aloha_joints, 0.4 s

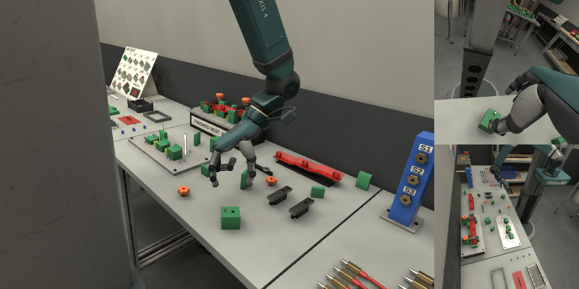R joints 104 59 92 66 -156, -67 -378 115, -23 9 -97, 55 83 -5, 39, tips 15 9 124, 15 84 125, 6 44 74. Torso joints 855. Base. Camera -471 -35 445, 73 -54 -42, -58 -81 3
[1.824, 1.026, 1.605, 1.144, -2.720, 0.41, 0.015, 0.009, 0.124, 0.015, 0.084, 0.125, 0.006, 0.044, 0.074, 0.855, 0.000, 0.000, 0.000]

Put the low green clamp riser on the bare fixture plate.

[1.809, 1.132, 1.536, 1.108, -2.716, 0.41, 0.015, 0.009, 0.124, 0.015, 0.084, 0.125, 0.006, 0.044, 0.074, 0.855, 0.000, 0.000, 0.000]
